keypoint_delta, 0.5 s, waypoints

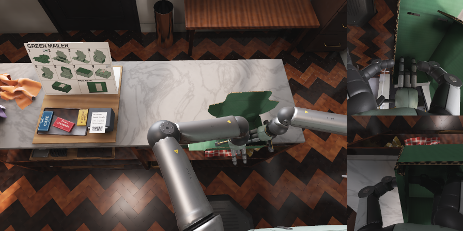R 471 1067 341, 7 99 10, -99 8 -9, 4, tips 0 -10 128, 23 81 144, 0 11 130, -23 77 145. L 308 991 292, 22 96 18, -16 -15 98, 40, tips 0 30 129, 23 -102 129, 0 -27 131, -23 -102 129. Base. Camera 1940, 1 92 40, 100 -1 0

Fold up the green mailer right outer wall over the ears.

R494512497510497501519499502t500515489i500498501m500475481r500500500 L451494565437520441515495513t500496499i500501501m500506498r500501501 B500500500
